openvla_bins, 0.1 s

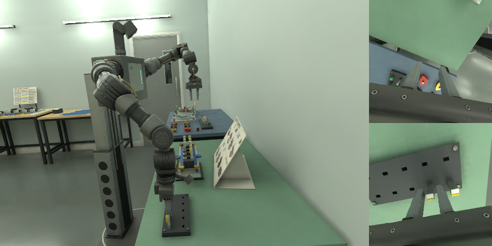R -58 326 801, 6 97 24, 1 24 -97, 26. L 73 -178 1559, 6 97 23, -98 11 -18, 36. Base. Camera 552, -6 -97 -23

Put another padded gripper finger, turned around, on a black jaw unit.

128 128 128 128 128 128 61 128 128 128 128 128 128 84 128 128 128
